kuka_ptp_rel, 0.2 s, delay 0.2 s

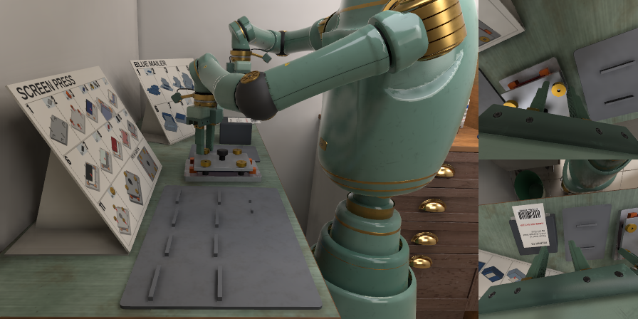R joints 75 72 -65 133 126 -119 92, 361 -299 162, 0 0 -100, -13 99 0, 40. L joints 70 -3 -74 75 99 -120 -99, 462 -72 54, 0 0 -100, -53 -85 0, 35. Torso joints 301. Base. Camera 429 876 334, -6 -95 -31, -100 5 5

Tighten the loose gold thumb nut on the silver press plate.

L: PTP_REL {A1 0.01, A2 -0.10, A3 0.14, A4 -0.12, A5 0.03, A6 -0.16, A7 -2.04}
L: GRIP(0.2)
